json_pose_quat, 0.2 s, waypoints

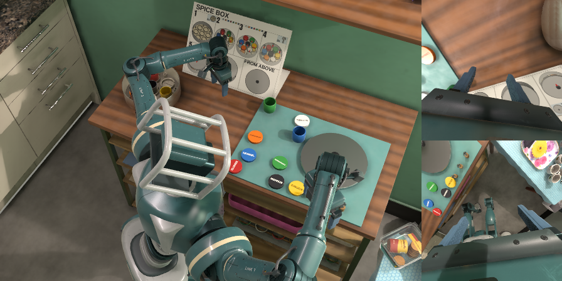R 351 -225 1132, 0 0 -100, 0 -100 0, 110. L 380 470 920, -1 1 -100, -8 100 1, 68. Base. Camera -147 -690 2348, 22 54 -81, 90 -43 -4
{"right": {"position": [0.351, -0.225, 1.132], "rotation": [0.000, 1.000, -0.001, 0.001], "gripper": 0.110}, "left": {"position": [0.380, 0.470, 0.920], "rotation": [0.003, 0.040, -0.999, -0.003], "gripper": 0.068}, "base": [0.000, 0.000, 0.000]}

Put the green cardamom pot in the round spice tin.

{"left": {"position": [0.424, 0.442, 0.917], "rotation": [0.000, 0.040, -0.999, -0.002]}}
